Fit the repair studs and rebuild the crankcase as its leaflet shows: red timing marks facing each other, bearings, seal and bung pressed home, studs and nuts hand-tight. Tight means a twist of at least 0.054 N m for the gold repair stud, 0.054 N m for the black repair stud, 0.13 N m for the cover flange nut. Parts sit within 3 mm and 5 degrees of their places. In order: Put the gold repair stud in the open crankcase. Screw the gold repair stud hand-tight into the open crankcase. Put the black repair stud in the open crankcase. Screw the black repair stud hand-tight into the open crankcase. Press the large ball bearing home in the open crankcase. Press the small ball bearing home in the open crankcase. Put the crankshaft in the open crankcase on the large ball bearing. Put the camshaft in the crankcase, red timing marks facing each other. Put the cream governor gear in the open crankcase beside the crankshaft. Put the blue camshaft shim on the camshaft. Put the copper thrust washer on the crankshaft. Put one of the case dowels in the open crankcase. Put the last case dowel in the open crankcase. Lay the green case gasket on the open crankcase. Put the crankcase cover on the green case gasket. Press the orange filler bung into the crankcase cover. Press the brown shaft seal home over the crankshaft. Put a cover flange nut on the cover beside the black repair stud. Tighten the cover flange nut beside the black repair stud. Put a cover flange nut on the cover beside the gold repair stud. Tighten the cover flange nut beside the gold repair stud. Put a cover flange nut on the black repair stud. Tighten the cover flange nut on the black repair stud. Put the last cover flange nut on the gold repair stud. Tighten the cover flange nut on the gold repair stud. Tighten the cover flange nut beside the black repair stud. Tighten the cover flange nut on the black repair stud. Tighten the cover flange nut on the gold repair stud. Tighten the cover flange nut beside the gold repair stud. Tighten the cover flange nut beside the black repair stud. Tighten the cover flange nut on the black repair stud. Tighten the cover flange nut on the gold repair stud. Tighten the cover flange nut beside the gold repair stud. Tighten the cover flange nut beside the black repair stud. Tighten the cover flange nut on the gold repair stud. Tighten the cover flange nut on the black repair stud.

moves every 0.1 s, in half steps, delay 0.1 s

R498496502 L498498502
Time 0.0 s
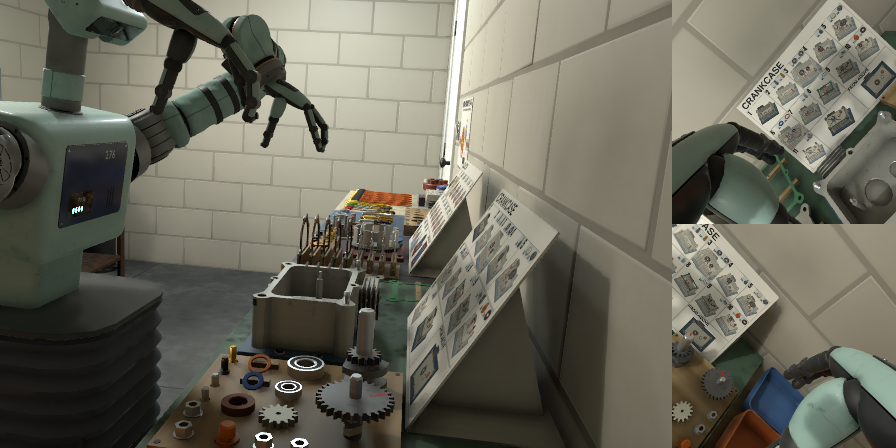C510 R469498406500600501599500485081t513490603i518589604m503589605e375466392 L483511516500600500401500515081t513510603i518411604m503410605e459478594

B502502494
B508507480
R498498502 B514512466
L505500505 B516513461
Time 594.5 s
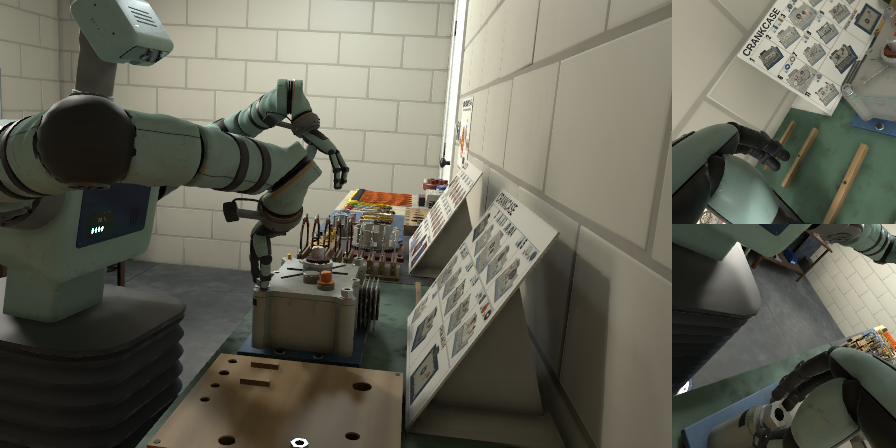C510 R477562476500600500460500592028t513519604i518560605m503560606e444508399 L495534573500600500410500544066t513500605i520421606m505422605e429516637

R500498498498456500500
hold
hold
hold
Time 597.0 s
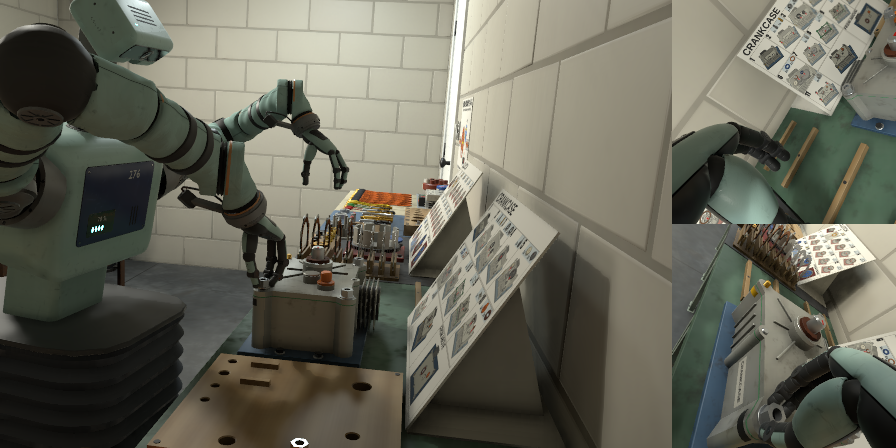C510 R477562476499600500570500572012t512526604i518550605m504551606e433491396 L495534573500600500410500544066t513500605i520421606m505422605e429515637

R496498502502600500500
R496498502500604500500
R496498502500606500500e531430626
R496498504498606500500t504511496
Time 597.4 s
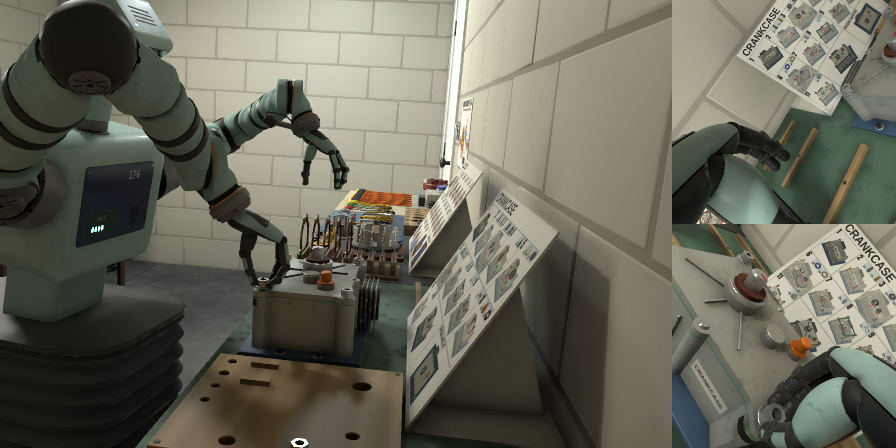C510 R477562476499600502600501504012t512526604i518550605m504551606e440482410 L495534572500600500410500544066t513500605i520421606m505422605e429516637

R498498502498606500500
R498498500498606500500
R498498500498608500500e487466633
R498498502498604500500e470468644
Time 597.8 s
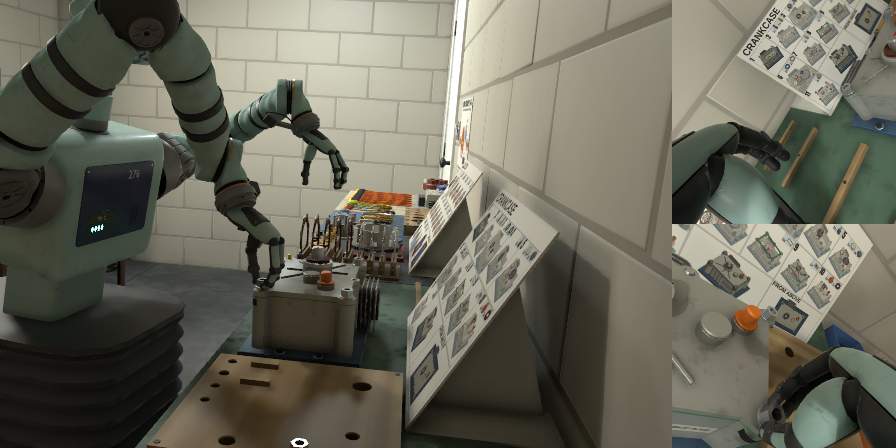C510 R477562476500600501572501431012t512526604i518551605m504550606e442470439 L495534573500600500410500544066t513500605i520421606m505422605e429515637

R500498504500570498500e473482604
hold
R500498500502506498500
hold
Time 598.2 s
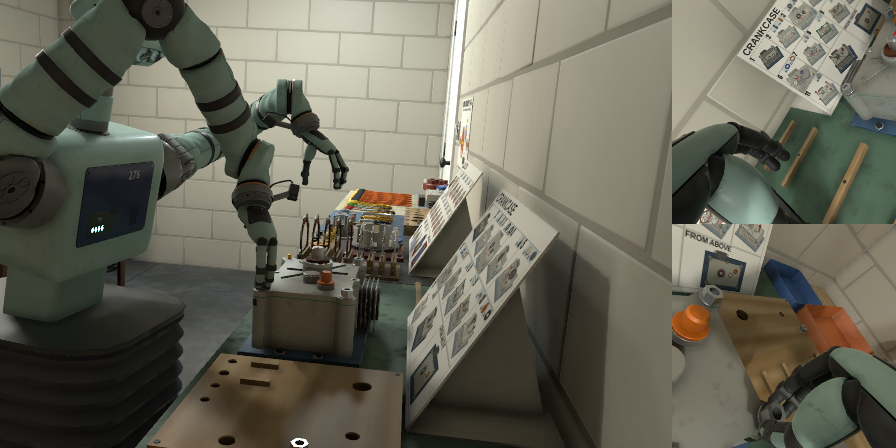C510 R477562476501600501528500404012t513527604i518551606m504551606e437465459 L495534573500600500410500544066t513500605i520421606m505422605e429516637

R498498500500500500500
hold
hold
hold
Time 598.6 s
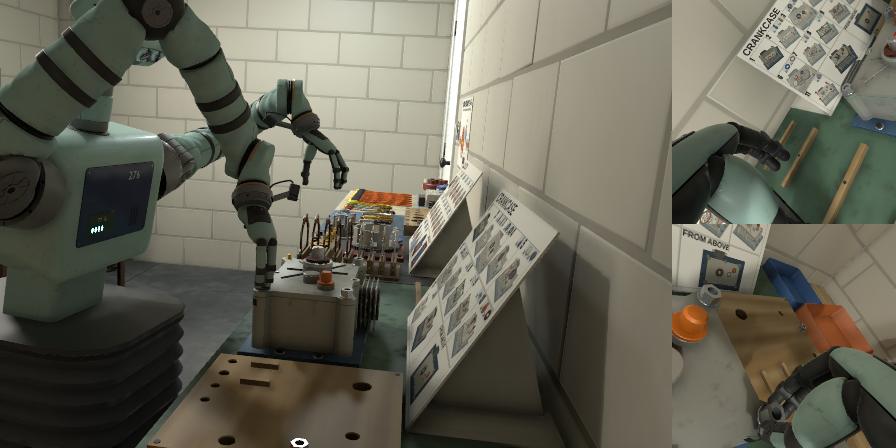C510 R477562476501600501528501404012t513527604i518551606m504550606e437465459 L495534573500600500410500544066t513500605i520421606m505422605e429516637

Rt503510497
R500498502500498500500t501505499i500496499m500497499
R500498502500496500500t499500500i500501500m500501500
R500496502500496500500t500499500
R500496502500488500500t500498500i500502500m500502500
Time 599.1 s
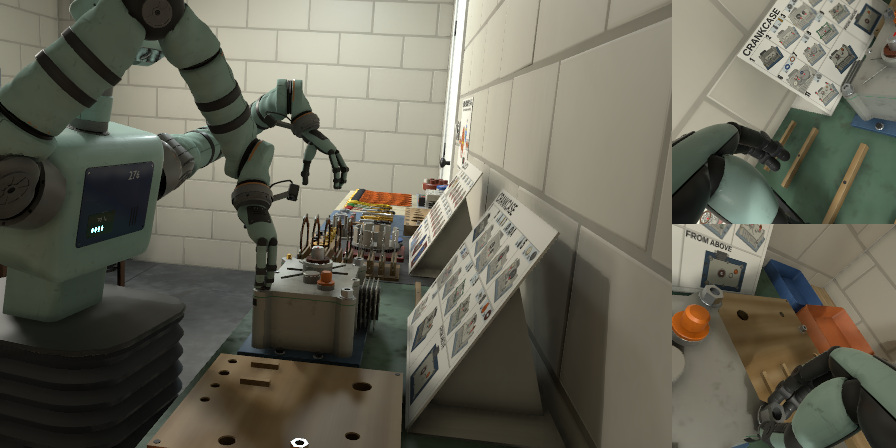C510 R477562476500600501529501404013t512526604i518552606m503551606e437465459 L495534573500600500410500544066t513500605i520421606m505422605e429516637

R500498500500456498500t501498500i500502500m500502500
R498498498500420498500t500496500i500503500m500503500
R494498498500402500500t500494500i500507500m500509499e504500410
R494498498502396500500t500496501i500505500
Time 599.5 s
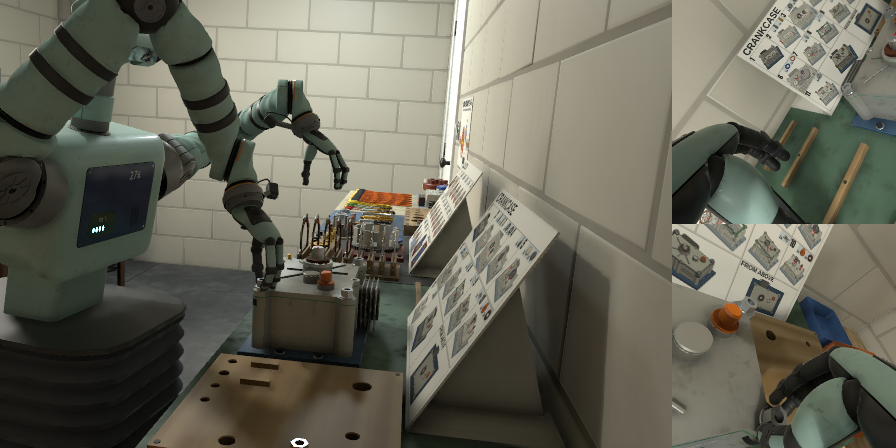C510 R477562477501600500567500425019t513523604i518555606m503554606e437464452 L495534573500600500410500544066t513500605i520421606m505422605e429516637

R496498498502396500500m500505499
R496498498502394500500m500501500
R496498498502394500500m500499500
R496498498500396498500
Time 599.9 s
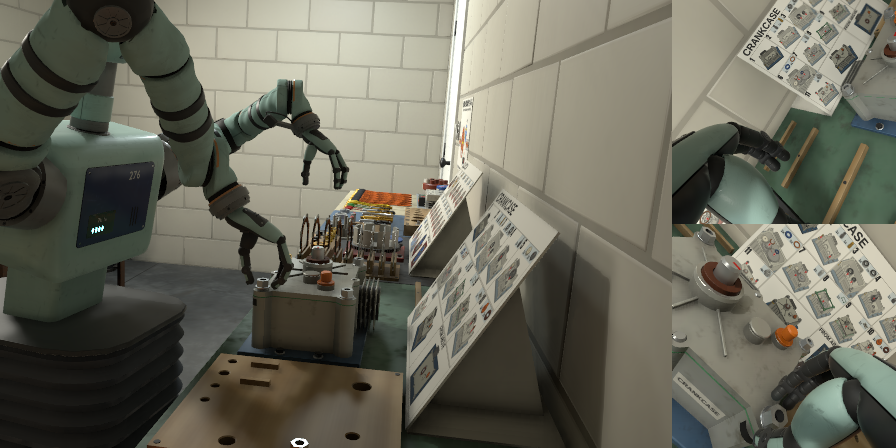C510 R477562477499600501600501497028t513519605i518559606m503561605e437469425 L495534573500600500410500544066t513500605i520421606m505422605e429516637

R498498496500400498500e474540414
R498500496502402502500e473510456
R498498496502416502500
R502494498502434498500e495510484
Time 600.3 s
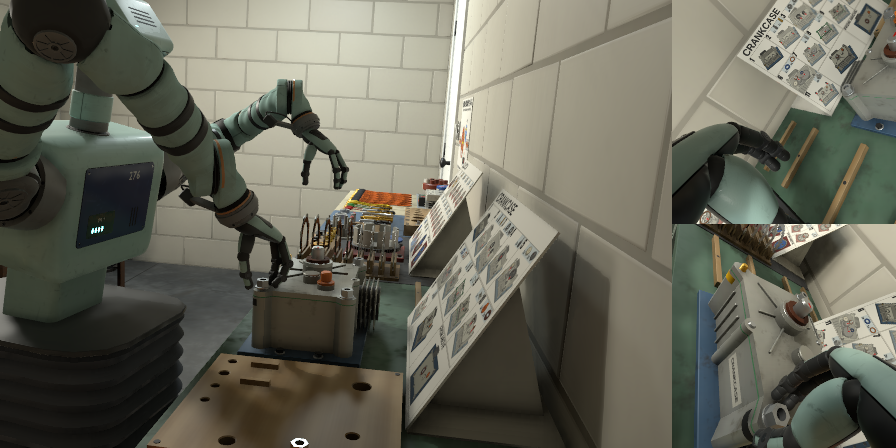C510 R476563476498600500575501567028t513519605i518559606m503560605e432477407 L495534573500600500410500544066t513500605i520421606m505422605e429516637

R502496500502444498500e513566451
R500500498502438500500
R497500492500420500500
R498498494500402500500
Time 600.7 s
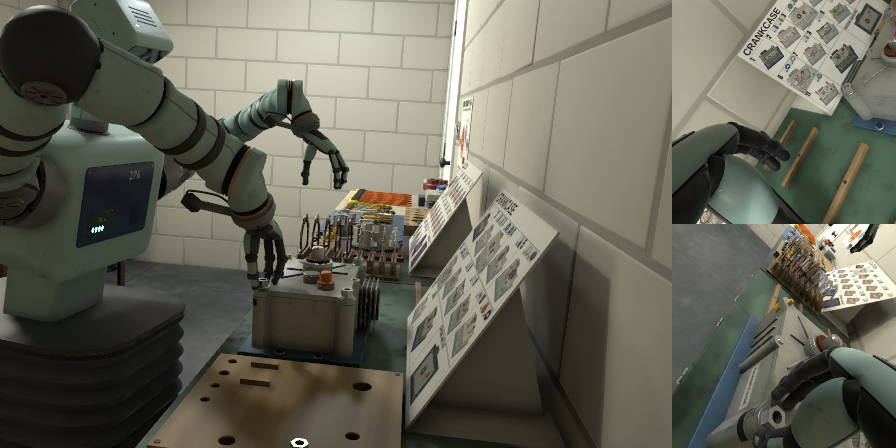C510 R477562476500600499535501594028t513520605i518559606m503560605e433487399 L495534573500600500410500544066t513500605i520421606m505422605e429516637

R498496498502394502500
R496498500502392502500
R498498500500394500500
R498498500498404500500e556556554
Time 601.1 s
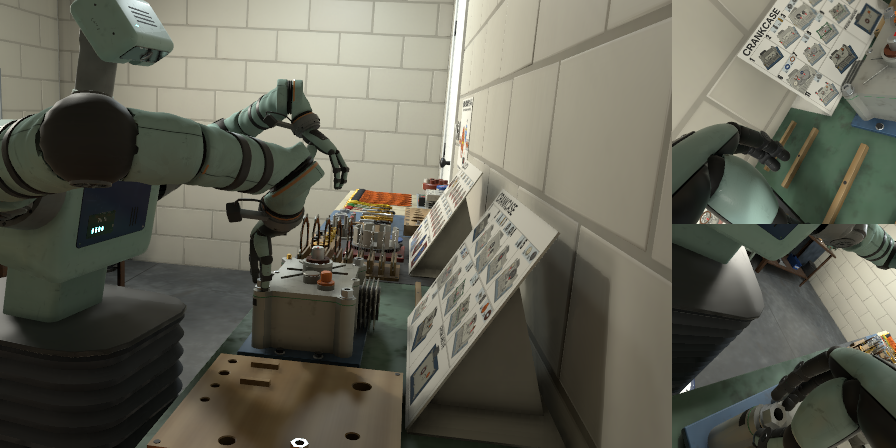C510 R477562476500600500457500590028t513520605i518559606m503560605e442507398 L495534573500600500410500544066t513500605i520421606m505422605e429516637

R498498500498442500500
hold
hold
hold
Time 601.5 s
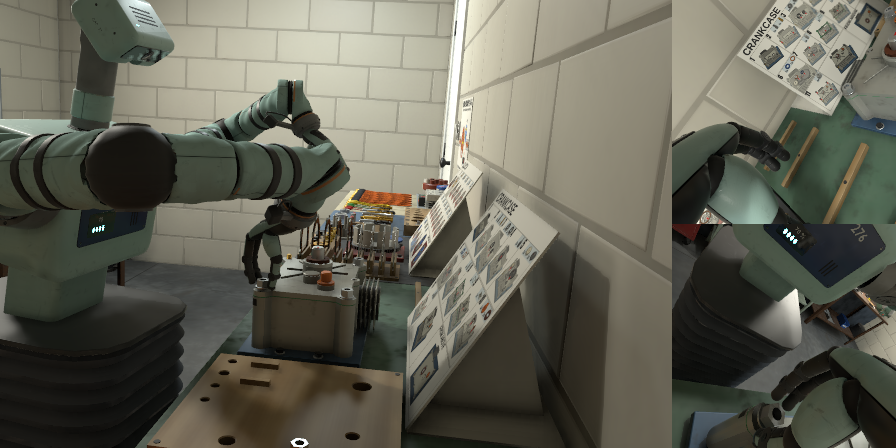C510 R477562476500600500428500570028t513520605i518559606m503560605e450514405 L495534573500600500410500544066t513500605i520421606m505422605e429516637

Rt500504500i500495500m500496500
Rt500506500i500493500m500495500
Rt500506500i500493500m500495500
Rt500505500i500493500m500495500
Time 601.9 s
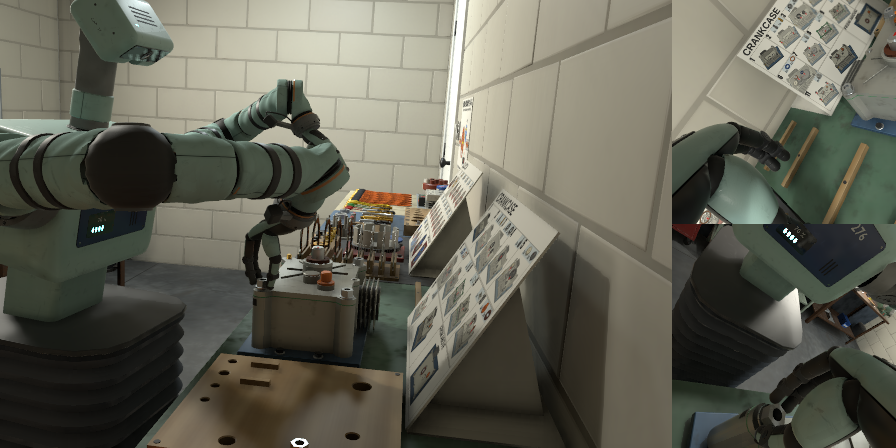C510 R477562476500600500428500570020t513523605i518555606m503556605e450514406 L495534573500600500410500544066t513500605i520421606m505422605e429516637

Rt500505500i500494500m500495500
Rt500501500i499498499m500495500
R498498498500508500500m500494500
R498498498500548500500t500504499i499494499m500499500
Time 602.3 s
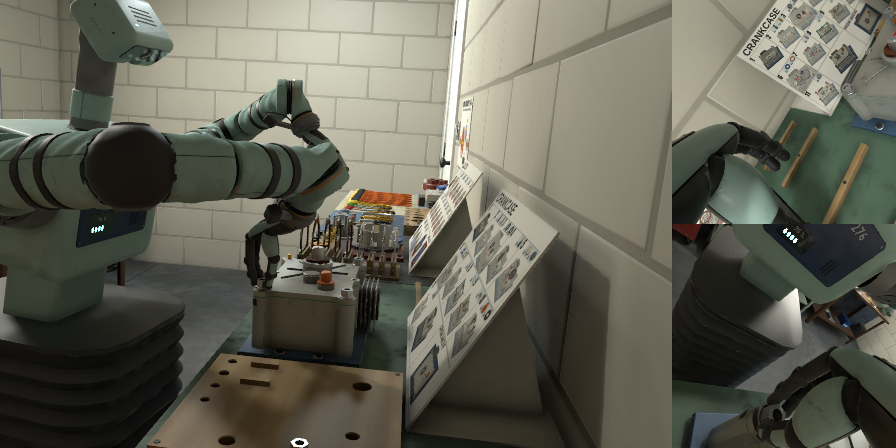C510 R477562476500600500429500570014t513526605i518552606m503552606e450513406 L495534573500600500410500544066t513500605i520421606m505422605e429516637

R498498498500586500500t501509498i500490498m500498499
R496498498502602500500t501514496i500488497m500498498
R498498498502606500500t502515495i499487495m500497497
R498498498500606500500t504515495i498488496m500497498
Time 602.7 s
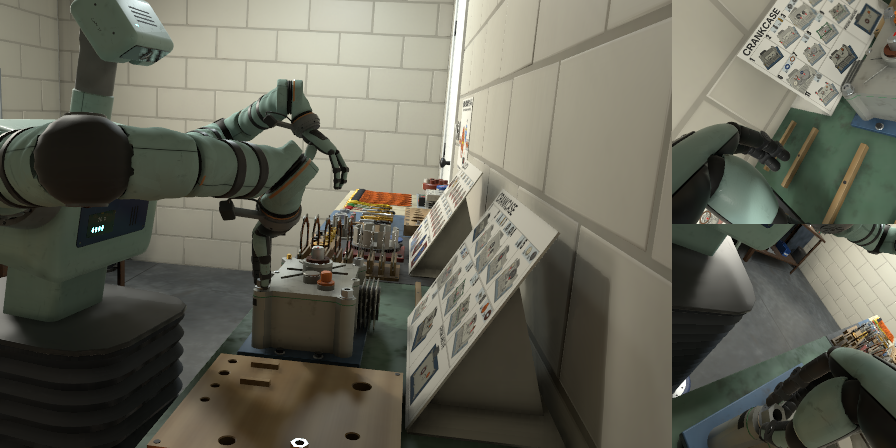C510 R477562476499600499486500599011t510527605i519550606m503551605e442512396 L495534573500600500410500544066t513500605i520421606m505422605e429516637

R498498500500604498500e459422491
R496498500502598498500
R496498500502592500500t505514496
R496498500502594500500
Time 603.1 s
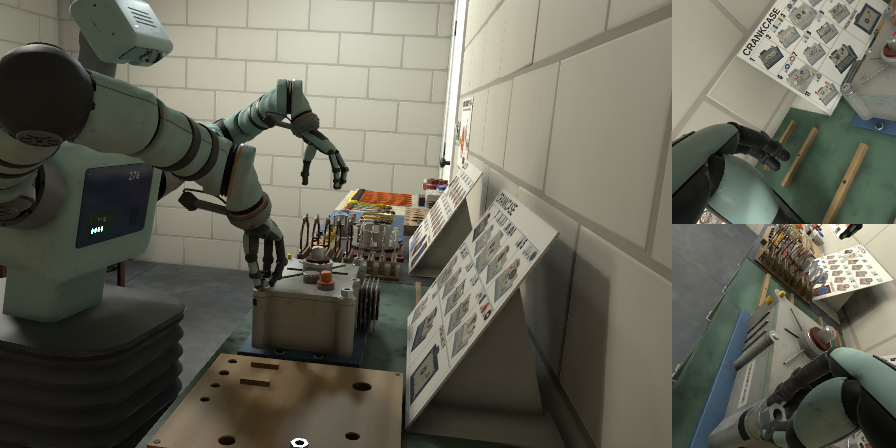C510 R477562476499600500558501581011t510527604i518550607m503551605e433497394 L495534573500600500410500544066t513500605i520421606m505422605e429516637

R496498500500598500500
R498498500500600500500
R498498502500602498500
R498498502500604498500
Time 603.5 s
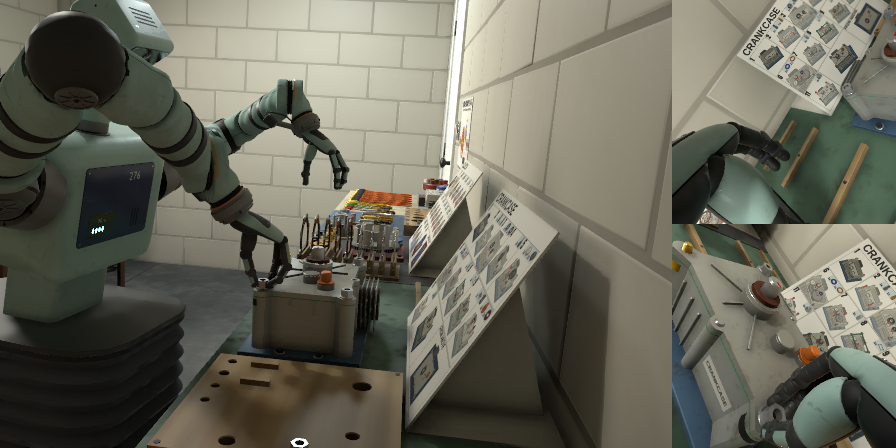C510 R477562476499600501598501520011t510527605i518550607m503551605e437488403 L495534573500600500410500544066t513500605i520421606m505422605e429516637

R498498500500606500500t506514496
R498498500498606500500
R498498500498606500500
R496498498498606500500e489452639
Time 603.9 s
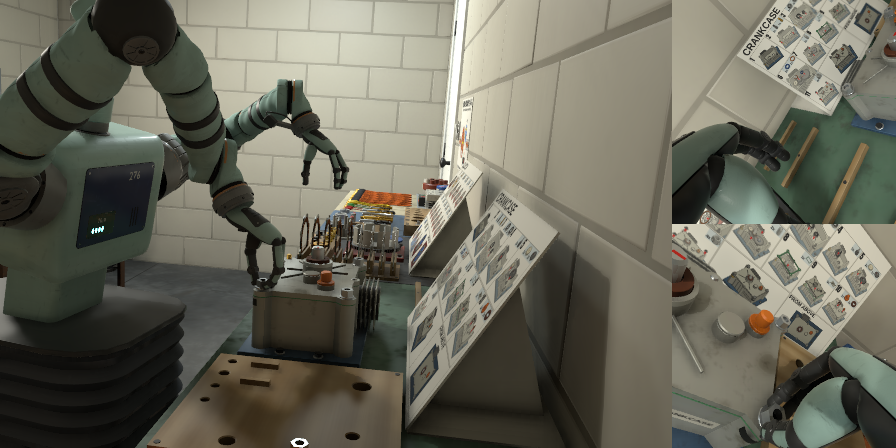C510 R477562476500600502582501443011t510527605i518550607m503551605e443475427 L495534573500600500410500544066t513500605i520421606m505422605e429516637

R496498498498602500500e465448657
R498498500498572498500e466468621
R498496502500532498500
hold
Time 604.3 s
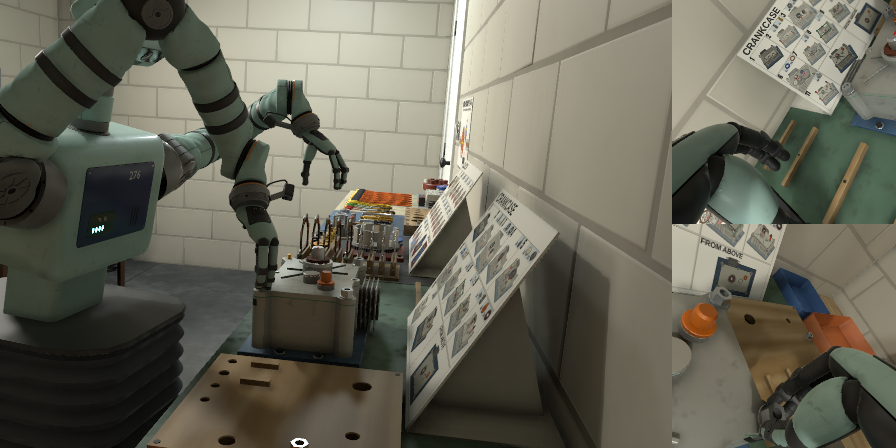C510 R477562476501600501534500406011t512528605i518551607m503551605e438465455 L495534573500600500410500544066t513500605i520421606m505422605e429516637

hold
R498498500500498500500t505512496i499488496
R498498500500496500500t502506499i500495499m500499500
R498498500500496500500t500500499i500501500m500501500
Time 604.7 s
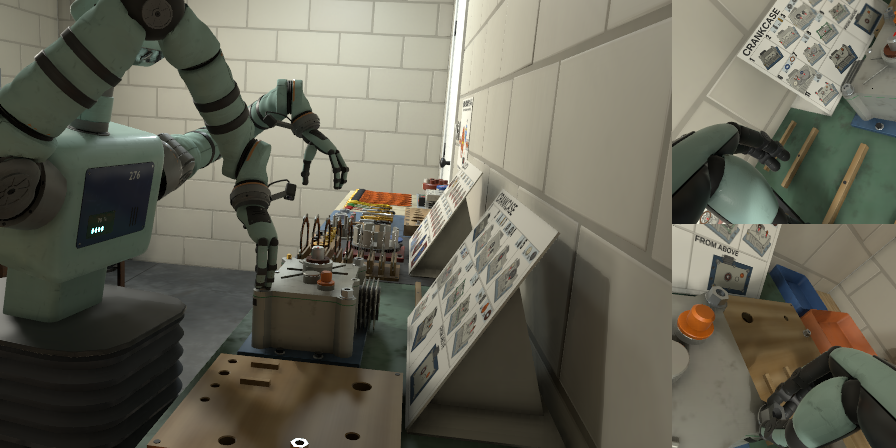C510 R477562476501600501534501406011t512528605i518551607m503551605e438465457 L495534573500600500410500544066t513500605i520421606m505422605e429516637

R498498500500488500500t500499500i500501500
R498498500500456500500t500498500i500502500m500502500
R498498498500422500500t500498500i500502500m500503500
R496498498500404500500t500496500i500503499m500504500
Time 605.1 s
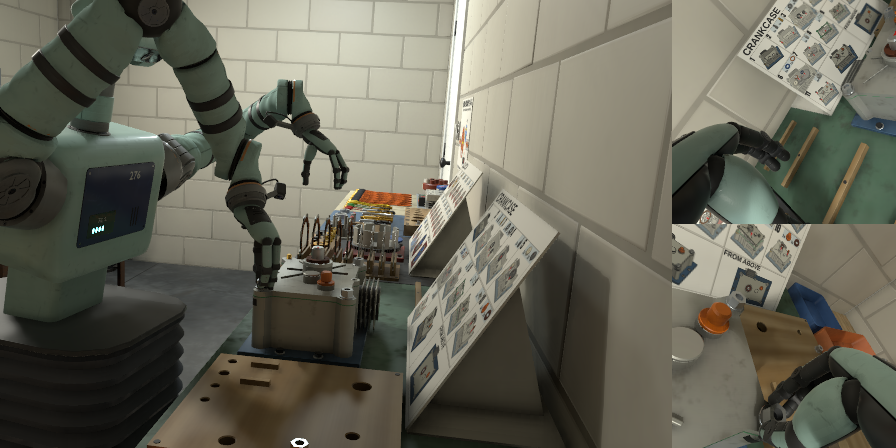C510 R477562477500600501556500417015t511526605i518554607m502553605e437465454 L495534573500600500410500544066t513500605i520421606m505422605e429516637

R496498498500398500500t501492500i500509499m500509500
R496498498502396498500t501494500i500506499m501506500
R496498498502396498500m501503500
R496498496502396500500i500500499
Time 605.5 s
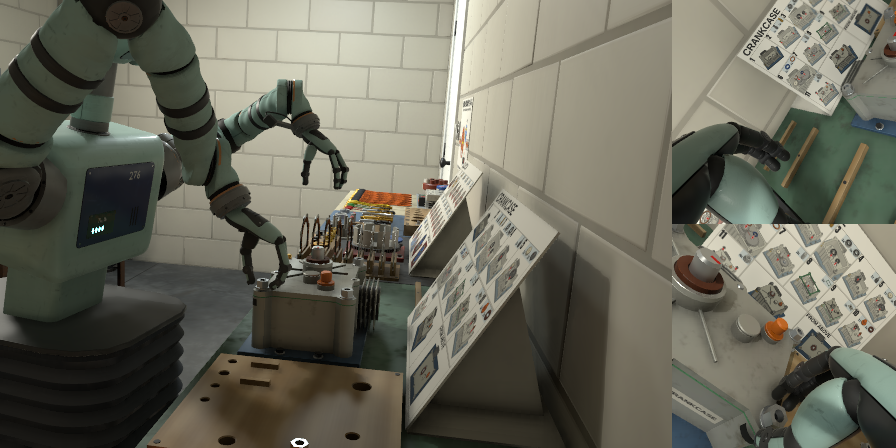C510 R477562477500600501598500480029t512519605i518561606m503560605e438468431 L495534573500600500410500544066t513500605i520421606m505422605e429516637

R498498496502398500500i500499499
R498498496502404500500
R496498496500410500500
R496498498500418500500
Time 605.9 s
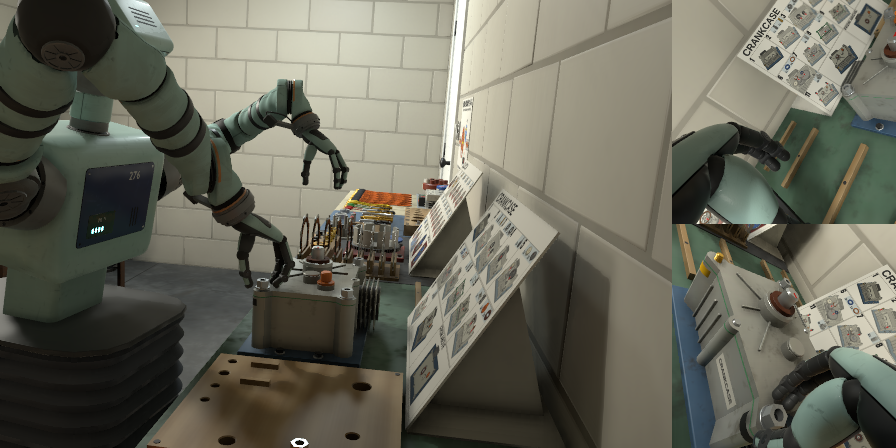C510 R476563476499600500585501553029t512519605i518560605m504560605e433479407 L495534573500600500410500544066t513500605i520421606m505422605e429516637

R500496500502430500500e498524476
R504496500502438500500e511568451
R502498496502432500500
R498500494502414502500
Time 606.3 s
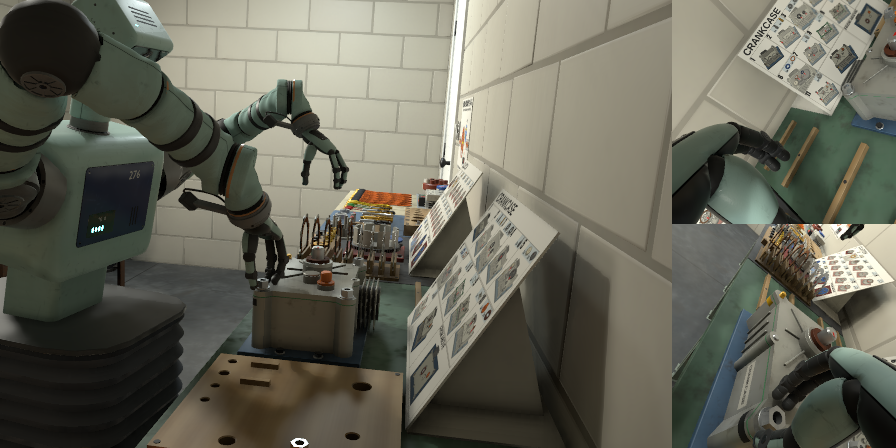C510 R477562476500600499545501589029t512519605i518560605m504560605e432485400 L495534573500600500410501544066t513500605i520421606m505422605e429516637

R496498496502400502500
R496498498502396500500
R498498502502394500500
R498496502500394502500
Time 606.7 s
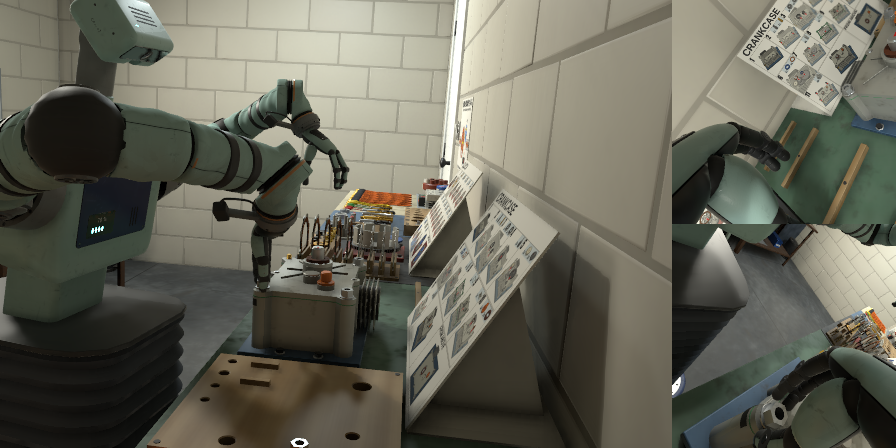C510 R477563475500600500472500596029t512519605i518560605m504560605e440505396 L495534573500600500410500544066t513500605i520421606m505422605e429516637

R498496500498412502500e552542555
R498498500498454500500
R496498498498486500500
hold
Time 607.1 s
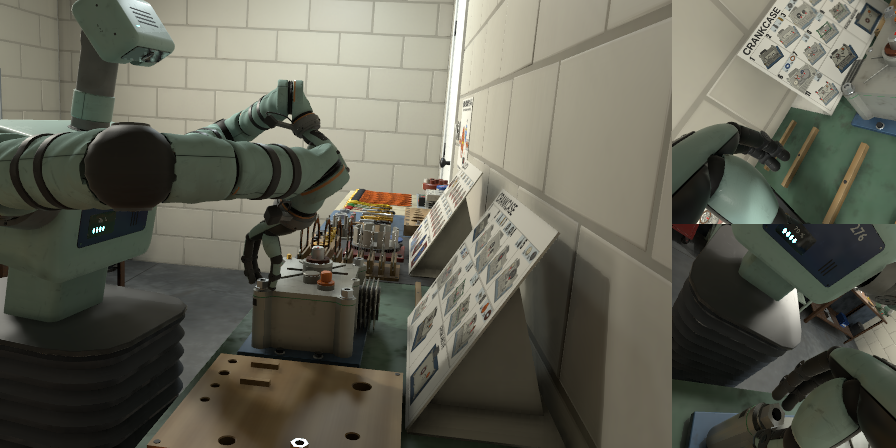C510 R477562476500600500428500570029t512519605i518560605m504560605e450514405 L495534573500600500410500544066t513500605i520421606m505422605e429516637

R496498498
hold
Rt501503500i500499500m500498500
Rt501506500i500496500m500495500
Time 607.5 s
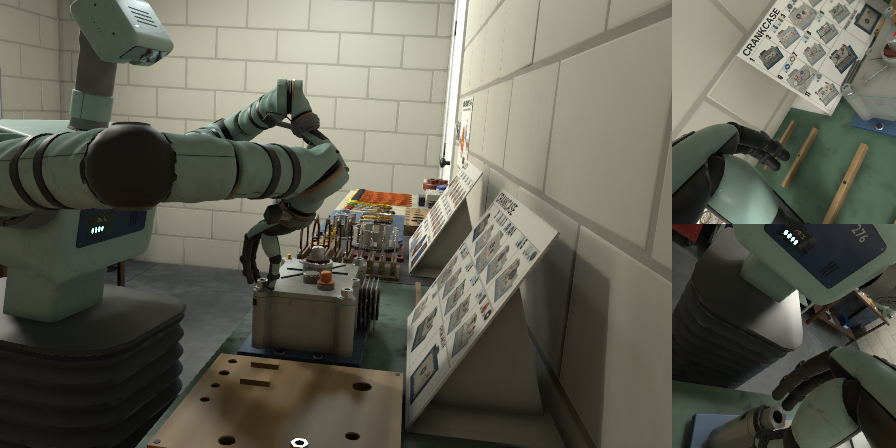C510 R477562476500600500428500569028t512519605i518560605m504560605e450513406 L495534573500600500410500544066t513500605i520421606m505422605e429516637

Rm500495500
Rt500505500i500496500m500495500
Rt500504500i500496500m500495500
Rt500505500i500496500m500495500
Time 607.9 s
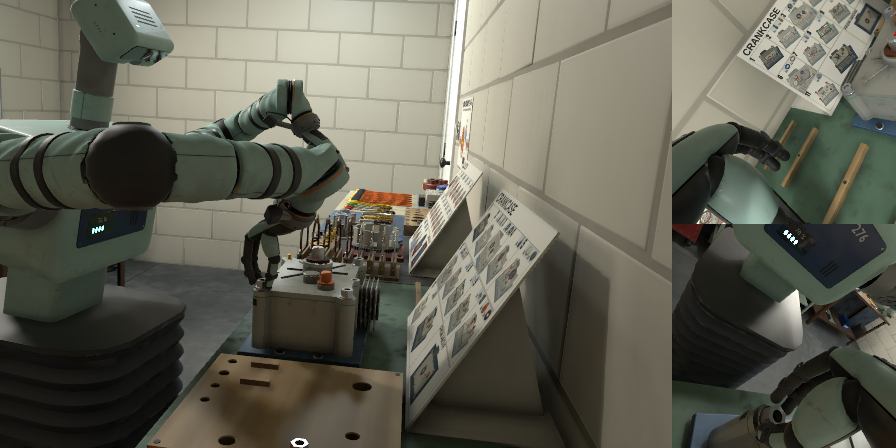C510 R477562476500600500428500569018t513525605i518556605m504554605e450513406 L495534573500600500410500544066t513500605i520421606m505422605e429516637

Rt500500499i500496500m500495500
Rt500499500i500496500m500495500
R498498500500504500500i500496500m500500499
R498498498500536500500i500495500
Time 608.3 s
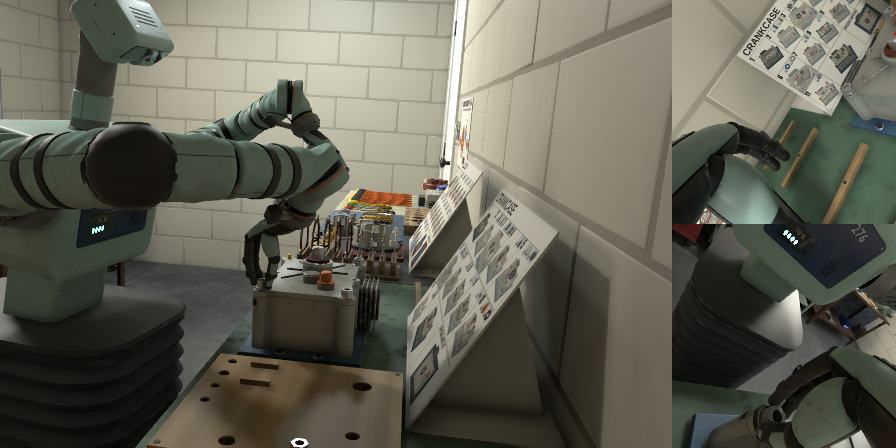C510 R477562476499600500428500570014t513524605i518551605m504550606e450513406 L495534573500600500410500544066t513500605i520421606m505422605e429516637

R498498498500580500500t500505499i500499500m500497499
R498498498502602498500t500509497i499496498m500495499
R498498498502606498500t501514496i499493497m500493498
R498498498502606500500i499492497
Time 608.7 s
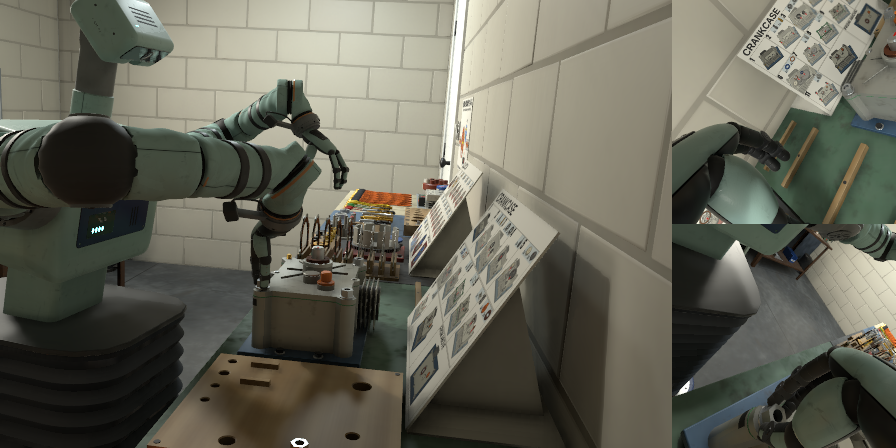C510 R477563476500600499480501598012t512526604i518551605m503550606e443512397 L495534573500600500410500544066t513500605i520421606m505422605e429516637

R498498498500606500500e457430485
R498498498500600500500i499491497e468410508
R496498498502592500500t502511497
R496498500502590500500
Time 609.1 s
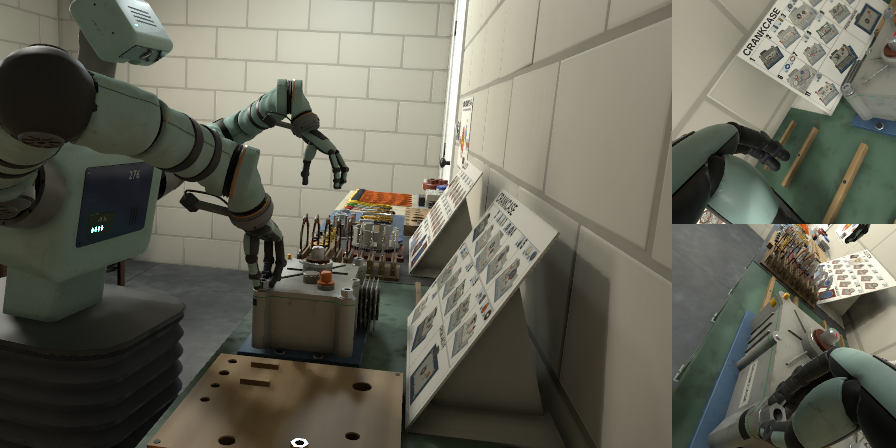C510 R477563476499600499555501584011t512527604i517551605m503550606e434497394 L495534573500600500410500544066t513500605i520421606m505422605e429516637

R496498500502594500500
R496498500502598498500
R496498500500602498500e538450582
R498498500500606500500
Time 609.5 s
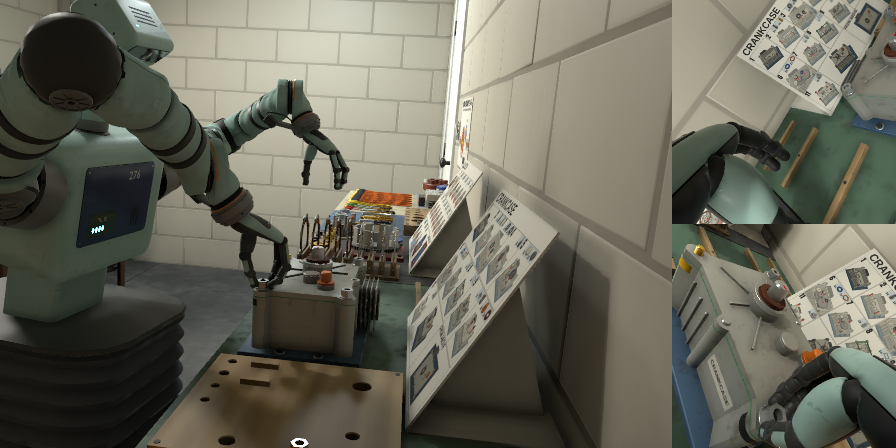C510 R477563476499600501597500526011t512527604i517551605m503550606e436488402 L495534573500600500410500544066t513500605i520421606m505422605e429516637

R498498500500606500500e525428633
R498498500498606500500
R498498500498608500500
R498498500498608500500
